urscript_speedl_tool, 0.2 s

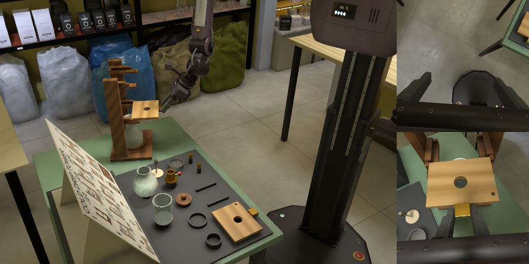R -135 695 1208, -64 77 -7, -9 1 100, 27. L 494 611 745, -22 94 -26, -77 -1 64, 110. Base. Camera 866, 0 56 83, 100 0 0

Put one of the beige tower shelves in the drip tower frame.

speedl(in_tool([0.012, -0.001, 0.013, 0.00, 0.00, 0.00]), a=5) # right
rq_move(255) # right
speedl(in_tool([0.000, 0.000, 0.000, 0.00, 0.00, 0.00]), a=5) # left
rq_move(0) # left
set_base([0.000, 0.000, 0.00])
